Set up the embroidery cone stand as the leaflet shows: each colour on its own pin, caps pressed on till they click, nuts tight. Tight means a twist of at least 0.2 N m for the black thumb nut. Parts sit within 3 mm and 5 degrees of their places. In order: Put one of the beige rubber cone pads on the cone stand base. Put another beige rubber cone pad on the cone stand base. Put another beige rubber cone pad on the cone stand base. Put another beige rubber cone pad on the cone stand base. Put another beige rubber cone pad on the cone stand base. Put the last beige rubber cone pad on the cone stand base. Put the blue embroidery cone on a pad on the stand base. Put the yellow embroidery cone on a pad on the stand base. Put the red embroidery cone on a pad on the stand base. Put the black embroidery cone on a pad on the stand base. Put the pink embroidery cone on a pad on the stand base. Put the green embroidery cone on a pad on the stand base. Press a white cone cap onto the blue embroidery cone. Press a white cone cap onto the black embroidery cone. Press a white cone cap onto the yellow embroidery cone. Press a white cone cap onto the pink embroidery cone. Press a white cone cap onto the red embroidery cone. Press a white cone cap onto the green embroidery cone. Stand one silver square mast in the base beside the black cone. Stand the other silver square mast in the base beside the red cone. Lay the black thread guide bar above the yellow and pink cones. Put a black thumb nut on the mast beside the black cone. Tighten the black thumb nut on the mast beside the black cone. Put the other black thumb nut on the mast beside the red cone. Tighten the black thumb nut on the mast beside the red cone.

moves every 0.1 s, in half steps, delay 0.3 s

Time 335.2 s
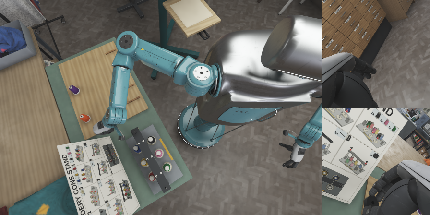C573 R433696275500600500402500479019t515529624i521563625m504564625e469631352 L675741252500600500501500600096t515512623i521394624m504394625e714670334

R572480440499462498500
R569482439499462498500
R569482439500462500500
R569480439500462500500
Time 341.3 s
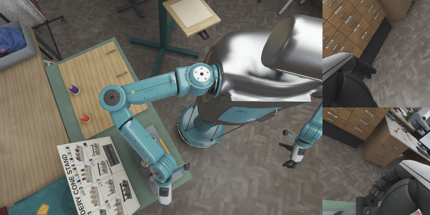C573 R505689214500600500492500400022t515528625i521565626m504564625e460630294 L675741252500600500501500600096t515512623i521394624m504394625e714670334

R501502497502596499500t503513496m501498499e537506414
R501500497501600502500t503514496i499488497m500495499
R499500498501600502500
R499502498501600502500e553508422
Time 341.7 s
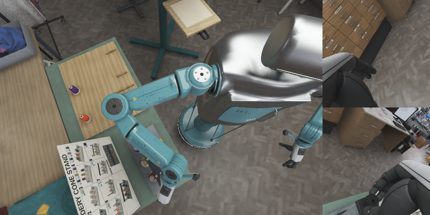C573 R505690214501600500451500413020t514530624i521565625m504565625e463632285 L675741252500600500501500600096t515512623i521394624m504394625e714670334

R500502500503600501500e554486428
R502502499503600501500e553464436
R500502500500600500500e550452445
R500500500500594500500e548450455
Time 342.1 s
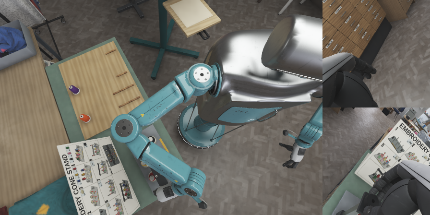C573 R505690213501600500405501467019t514530624i521564625m504564625e473634268 L675741252500600500501500600096t515512623i521394624m504394625e714670334

R500500500502560499500
hold
R500500500500504500500t503512497i500490497m501497499
Rt503511497i500491497m501498499
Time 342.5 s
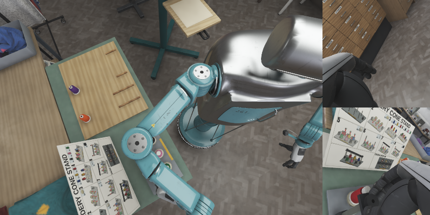C573 R505690213500600500407500537019t514530624i521565625m504564625e483625257 L675741252500600500501500600096t515512623i521394624m504394625e714670334

Rt503510498i500492498
Rt502508498i499494498
R499500498500496500500t500503500i500498500m500499500e502490499
R499500498500490500500t500499500i500501500m499500500e504482498
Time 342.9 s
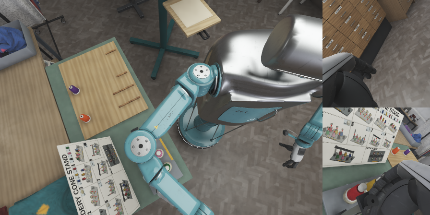C573 R505690214500600500411500546020t515530624i521565625m504564625e485624255 L675741252500600500501500600096t515512623i521394624m504394625e714670334

R500500500500478500500t500499500i500501500m500501500e501476502
R500500500500464500500t500498500i500502500m500502500
R500500500500434500500t500498500i500502500m500503500
R500500500500406500500t500497500i500503500m500504500
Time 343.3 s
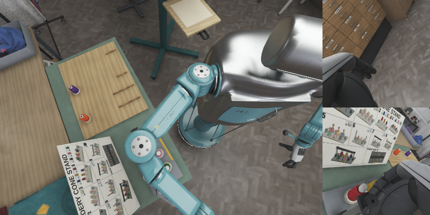C573 R505689213500600500411500545021t515529624i521565626m504564625e485622255 L675741252500600500501500600096t515512623i521394624m504394625e714670334

R500500500500392500500m500502500
R501500502500390500500m500502500
R501500502500392500500
R503500501499392498500
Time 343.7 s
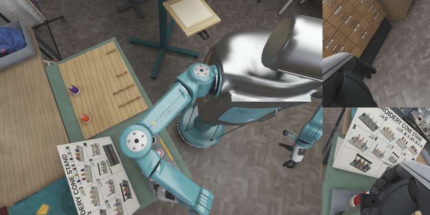C573 R505690213500600500400500499027t515526624i522568626m504567625e480619260 L675741251500600500501500600096t515512623i521394624m504394625e714670334

R501500502501390497500e445518598
R498500501500390500500
R498500501500398500500
R498500501499404498500
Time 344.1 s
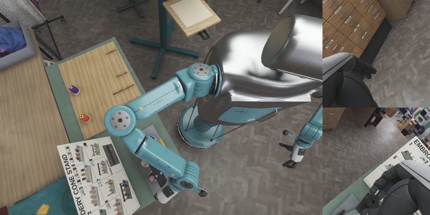C573 R506690213500600500431500428030t515525624i521569626m504569625e468621276 L675741252500600500501500600096t515512623i521394624m504394625e714670334

R498500501499412498500
R497498499499420498500
R498498496501424497500
R498498496499424498500
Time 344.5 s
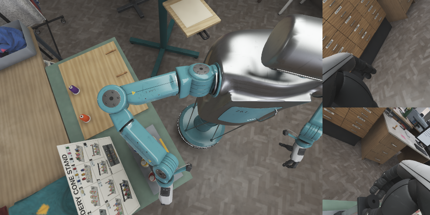C573 R506690214499600501500501400030t515525624i521569626m504569625e461625294 L675741252500600500501500600096t515512623i521394624m504394625e714670334

R497500499500424500500
R498502501500424500500
R500502500500414500500
R500500500500402500500
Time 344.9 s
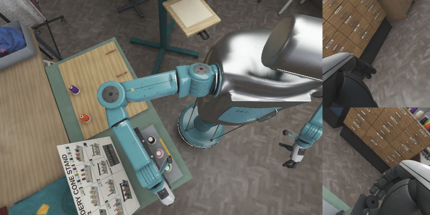C573 R505689214500600501554501416030t515525624i521569626m504569625e460626296 L675741252500600500501500600096t515512623i521394624m504394625e714670334

R500498500499394498500
R500500500499390498500
R500502500500388500500
R500502500501388502500
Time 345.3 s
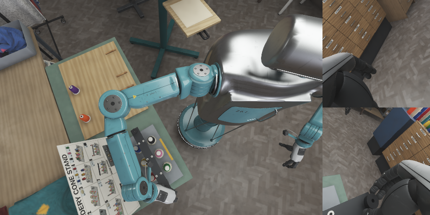C573 R505690214499600500593501463030t515525624i521569626m504569625e463626286 L675741252500600500501500600096t515512623i521394624m504394625e714670334

R502500499501390502500
R500500500501390502500e567494423
R499500498499388503500
R499500498500388504500e555486452
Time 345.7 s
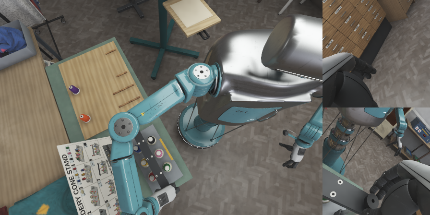C573 R505690214501600499591499541030t515525624i521569626m504569625e473627268 L675741252500600500501500600096t515512623i521394624m504394625e714670334

R498500501500388504500
R497498499500390504500e530482478
R499498498499422503500
R500500500501464502500
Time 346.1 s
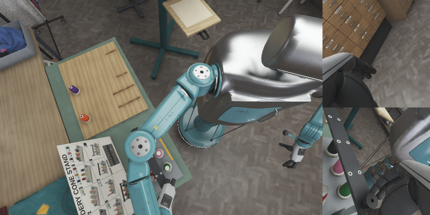C573 R505690213502600500533500594030t515525624i521569626m504569625e485626255 L675741252500600500501500600096t515512623i521394624m504394625e714670334

hold
hold
R497500499498506501500t500501500i500498500m500499500
R496500500498510501500t500507500i500492500m500494500
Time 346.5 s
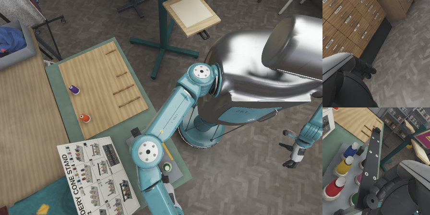C573 R505689213501600500478500598030t515525624i521569626m504569625e489624252 L675741252500600500501500600096t515512623i521394624m504394625e714670334

R496500502500518500500t500512500i500488500m500488500
R500500500500524500500t501503499i500497499m500499500
R500500500500532500500t501507498i499496498m500500499
R500504500500542500500t502514495i499493496m501499497
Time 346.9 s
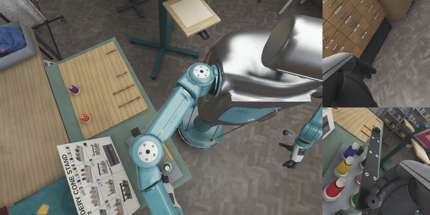C573 R505690213500600500481500598026t515526624i521567626m504568625e489624252 L675741252500600500501500600096t515512623i521394624m504394625e714670334

R500502500500566500500t502515496i499491497m501496498e485506511
R500500500500592500500t502514496i499490497m500494498
R500500500500604500500e459504536
R503500501499608498500
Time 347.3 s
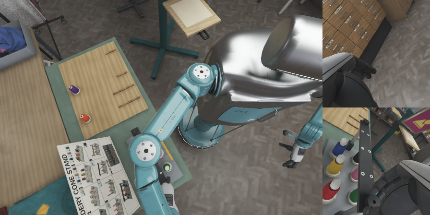C573 R504690213500600500504500600020t514530624i521564625m504566625e488625253 L675741252500600500501500600096t515512623i521394624m504394625e714670334

R502500499499608498500
R502500499499608498500e439498570
R502500499500608500500
R502500499500608500500
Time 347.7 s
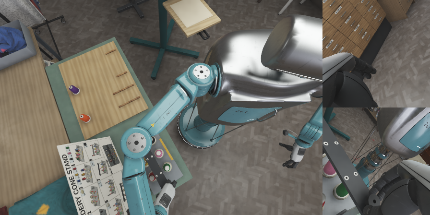C573 R504690214499600500569501572019t515531624i521564625m504565625e479626260 L675741252500600500501500600096t515512623i521394624m504394625e714670334

R501500497499608498500
R501500497499606498500
R501500497499598498500e471498574
R501500497500588500500
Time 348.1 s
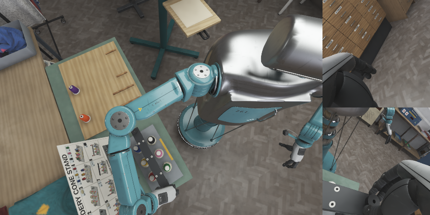C573 R505690214499600500600501502019t516530624i521564625m504565625e467626277 L675741252500600500501500600096t515512623i521394624m504394625e714670334

R501500497500582500500
R499500498499580498500t499514496m501496499
R499500498497578499500
R499500498500580500500
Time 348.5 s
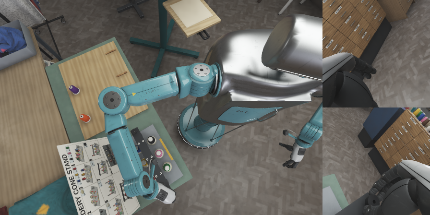C573 R505690214499600501577501436019t516530624i521564625m504564625e461626292 L675741252500600500501500600096t515512623i521394624m504394625e714670334

R499500498500582500500
R498500496500586500500
R498500496498594501500
R498500496498604501500e523484427
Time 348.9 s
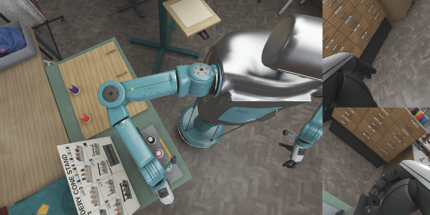C573 R505690214500600501530501404019t514530624i521564625m504565625e460627297 L675741252500600500501500600096t515512623i521394624m504394625e714670334

R497500499500608500500
R497500499500610500500
R497502499500610500500e556488403
R497502499501608502500
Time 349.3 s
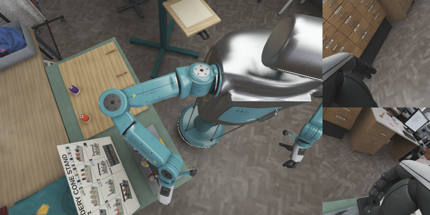C573 R505690214500600500463500407019t514530624i521563625m504565625e463626287 L675741252500600500501500600096t515512623i521394624m504394625e714670334

R498500501501608502500t503514496i499492498m500495498
R501500502501608502500e556506434
R501502502502608499500e558482442
R500500500500600500500e549472457
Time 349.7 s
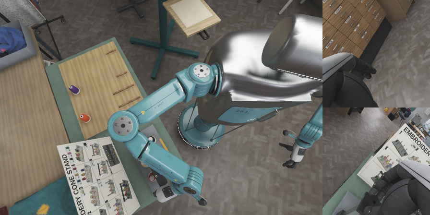C573 R505690213501600500412501452019t513530624i521563625m504565625e473623268 L675741252500600500501500600096t515512623i521394624m504394625e713670334

R499500498501564502500
R500500500501524502500
hold
hold
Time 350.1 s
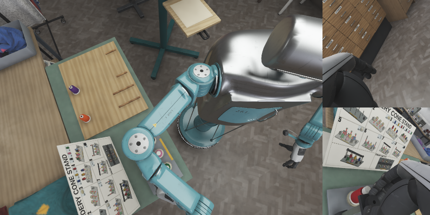C573 R505690213501600500407501536019t514530624i521563625m504565625e484621256 L675741251500600500501500600096t515512623i521394624m504394625e714670334

R498500501499496498500t501511497i500493498m500496499
R498500501499490498500t500504499i500498499m500499499
R500498500500478500500t500499500i500501500m500501500e497490503
R500498500500462500500t500499500i500501500m500501500
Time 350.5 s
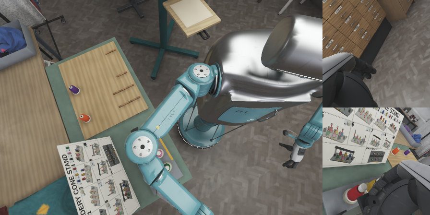C573 R505690213500600500411500546019t514530624i521564625m504565625e486621255 L675741252500600500501500600096t515512623i521394624m504394625e714670334

R500498500500434500500t500498500i500502500m500502500
R500500500500408500500t499498500i500502500m500503500
R500500500500394500500t499497500i500503500m500503500e453488551
R500502500500390500500m500501500
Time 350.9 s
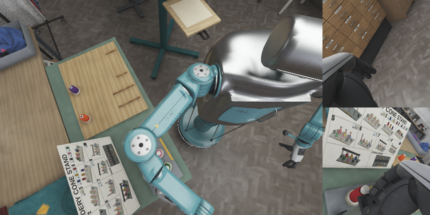C573 R505690213500600500405500531022t515528624i521565625m504566625e484620256 L675741252500600500501500600096t515512623i521394624m504394625e714670334

R501500502499390498500
R501502502499390498500
R500500500499390498500i500501500
R499500503500390500500
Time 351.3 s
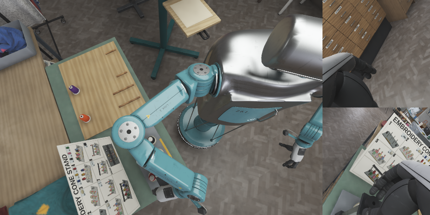C573 R505690213500600501405500470028t515526624i521567625m504569625e475618267 L675741252500600500501500600096t515512623i521394624m504394625e714670334

R498500501497396499500
R498500501499404498500
R498500501499412498500t501499500m500501500
R500500500499420498500
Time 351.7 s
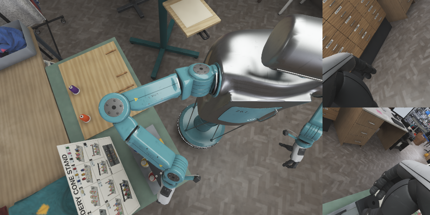C573 R505690214500600501465501406029t514525624i521569625m504569625e463623287 L675741252500600500501500600096t515512623i521394624m504394625e714670334

R499500498499424498500
R497500499499424498500
R497498499500424500500
R499498498500422500500m501500500
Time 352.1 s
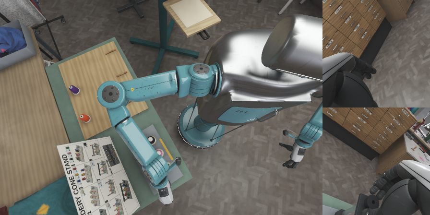C573 R505690214499600501529501404030t515524624i521569625m504569625e460626297 L675741252500600500501500600096t515512623i521394624m504394625e714670334

R500500500500414500500
R500500500499406498500
R502500499499398498500
R502500499500392500500
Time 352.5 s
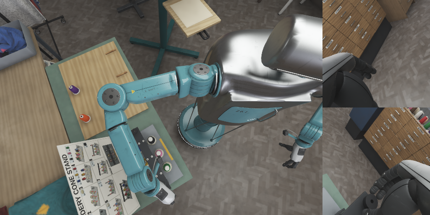C573 R505690214499600501575501434030t515524624i521569625m504570625e461625293 L675741252500600500501500600096t515512623i521394624m504394625e714670334

R500500500500390500500
R500500500500390500500e559498411
R500500500501390502500
R499500498499388503500
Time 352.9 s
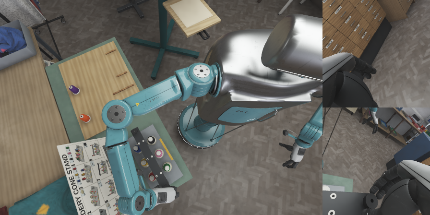C573 R505690214500600500600500501030t515524624i521569625m504570625e467626277 L675741252500600500501500600096t515512623i521394624m504394625e714670334

R499502498499388503500e560498439
R499500498500390504500
R497498499500390504500
R497498499499390503500e530482478
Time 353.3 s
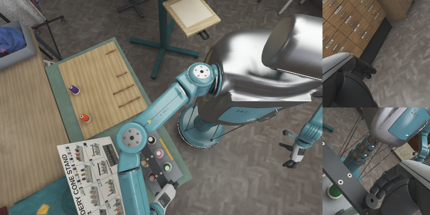C573 R505690214501600499569499573030t515524624i521569625m504570625e479626260 L675741252500600500501500600096t515512623i521394624m504394625e713670334

R499498498499416503500
R499500498499460503500
R499500498501490502500
hold
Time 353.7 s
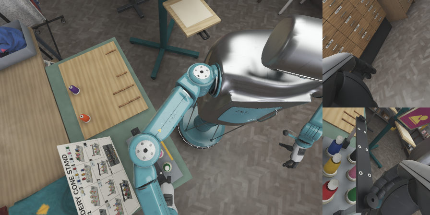C573 R505690214501600500496500600030t515524624i521569625m504570625e488625253 L675741252500600500501500600096t515512623i521394624m504394625e714670334

R500500500i500499500
R499502503498502501500t500506500i500494500m500495500
R497502503498506501500t500511500i500488500m500489500
R497500503500514500500t500511500i500492500m500489500
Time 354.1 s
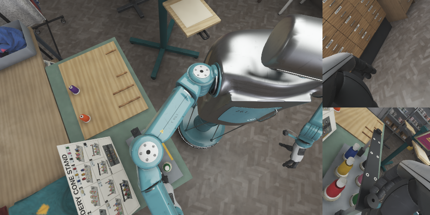C573 R505690213500600500478500598030t515524624i521569625m504570625e489623252 L675741252500600500501500600096t515512623i521394624m504394625e714670334

R498500501500522500500t500499500i500499500m500498500
R500502500500530500500t501507498i499496498
R500504500500536500500t502514496i499492497m500499498
R500502500500556500500t502516495i499490497m500497498
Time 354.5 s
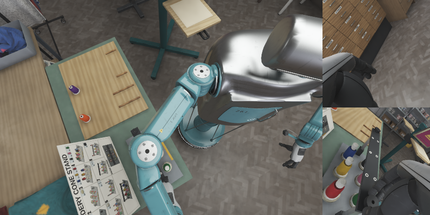C573 R504690214500600500483500599021t515527625i522563626m504563626e488624252 L675741252500600500501500600096t515512623i521394624m504394625e714670334

R501502502500582500500t503516496i499489497m500495498e477508517
R501500502500602500500t503517495i499488496m500494498
R498500501499608498500e450500546
R498500501499608498500
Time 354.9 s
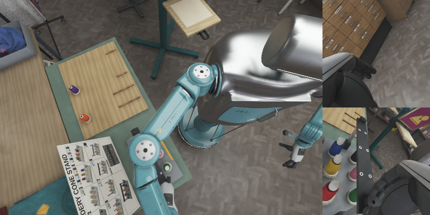C573 R504690214500600500512500599020t514529624i521563626m504564625e487625253 L675741252500600500501500600096t515512623i521394624m504394625e714670334

R500500500500608500500
R500500500500608500500
R500500500499608498500e442498587
R500500500499608498500
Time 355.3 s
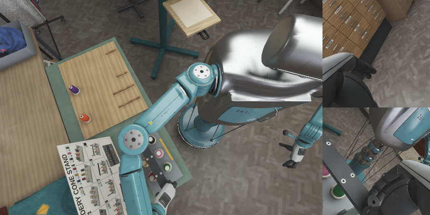C573 R504690214500600500577501564020t515529624i521563626m504564625e477626262 L675741252500600500501500600096t515512623i521394624m504394625e714670334

R500500500497608499500
R500500500498600501500
R498502501498590501500
R500502500498584501500
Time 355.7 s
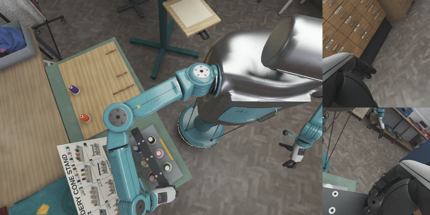C573 R505690214500600501599501490020t515529624i521563626m504564625e466626280 L675741252500600500501500600096t515512623i521394624m504394625e714670334

R500502500498582501500
R500500500500578500500
R500500500499578498500
R499502498500580500500
